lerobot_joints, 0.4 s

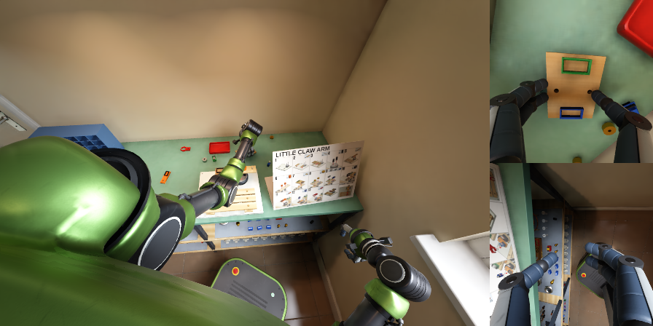R joints 17 -20 142 35 -83 129, 400 -242 904, 26 -1 -97, -75 -63 -19, 41, tips 0 -30 145, 12 28 147, -12 29 147. L joints 6 33 67 -30 -74 -129, 700 342 826, 1 -1 -100, 56 83 0, 65, tips 0 39 145, 12 -42 147, -12 -42 146. Torso joints 579. Base. Camera 100 35 1577, 54 28 -79, 46 -89 0
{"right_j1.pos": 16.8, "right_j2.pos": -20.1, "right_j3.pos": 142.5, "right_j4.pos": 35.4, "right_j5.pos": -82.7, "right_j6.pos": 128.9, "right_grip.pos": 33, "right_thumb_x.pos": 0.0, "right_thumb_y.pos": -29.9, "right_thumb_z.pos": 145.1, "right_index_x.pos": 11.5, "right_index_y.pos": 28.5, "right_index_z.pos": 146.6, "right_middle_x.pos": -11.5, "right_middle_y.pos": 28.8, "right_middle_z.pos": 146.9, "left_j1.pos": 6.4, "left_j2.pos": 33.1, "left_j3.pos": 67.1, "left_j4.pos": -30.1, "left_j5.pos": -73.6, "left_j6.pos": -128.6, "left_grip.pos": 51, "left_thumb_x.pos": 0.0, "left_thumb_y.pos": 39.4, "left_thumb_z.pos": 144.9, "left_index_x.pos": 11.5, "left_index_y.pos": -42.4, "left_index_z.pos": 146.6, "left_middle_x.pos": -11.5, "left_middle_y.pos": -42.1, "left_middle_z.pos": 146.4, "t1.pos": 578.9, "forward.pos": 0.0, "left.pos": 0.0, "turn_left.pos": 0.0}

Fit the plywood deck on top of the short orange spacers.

{"right_j1.pos": 16.8, "right_j2.pos": -20.1, "right_j3.pos": 142.5, "right_j4.pos": 35.4, "right_j5.pos": -82.7, "right_j6.pos": 128.9, "right_grip.pos": 33, "right_thumb_x.pos": 0.0, "right_thumb_y.pos": -29.2, "right_thumb_z.pos": 145.1, "right_index_x.pos": 11.5, "right_index_y.pos": 28.6, "right_index_z.pos": 146.5, "right_middle_x.pos": -11.5, "right_middle_y.pos": 29.5, "right_middle_z.pos": 146.8, "left_j1.pos": 8.1, "left_j2.pos": 30.2, "left_j3.pos": 72.0, "left_j4.pos": -18.5, "left_j5.pos": -66.5, "left_j6.pos": -150.0, "left_grip.pos": 39, "left_thumb_x.pos": 0.0, "left_thumb_y.pos": 20.6, "left_thumb_z.pos": 140.9, "left_index_x.pos": 11.5, "left_index_y.pos": -28.5, "left_index_z.pos": 144.9, "left_middle_x.pos": -11.5, "left_middle_y.pos": -27.0, "left_middle_z.pos": 144.6, "t1.pos": 578.9, "forward.pos": 0.0, "left.pos": 0.0, "turn_left.pos": 0.0}
